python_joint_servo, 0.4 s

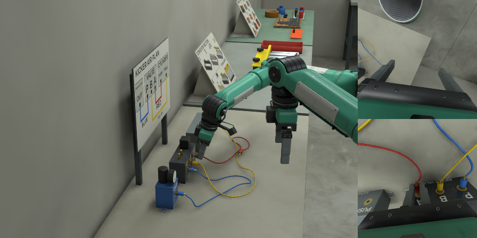R joints 89 41 -96 93 -104 77 -115, 678 -225 52, 24 -4 -97, 18 98 0, 12. L joints 136 59 -106 113 -59 103 -125, 454 298 346, 0 0 -100, 0 100 0, 110. Torso joints 606. Base. Camera 632 1483 936, 7 -92 -39, -100 -7 -2
right.servo_j([1.553, 0.711, -1.674, 1.626, -1.815, 1.348, -2.005])
right.gripper.move(0.012)
left.servo_j([2.372, 1.022, -1.845, 1.978, -1.030, 1.793, -2.181])
left.gripper.move(0.110)
torso.move(0.606)
base.move(0.000, 0.000, 0.000)

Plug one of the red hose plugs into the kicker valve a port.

right.servo_j([1.551, 0.697, -1.671, 1.583, -1.819, 1.336, -2.031])
right.gripper.move(0.000)
left.servo_j([2.369, 1.020, -1.847, 1.973, -1.032, 1.791, -2.184])
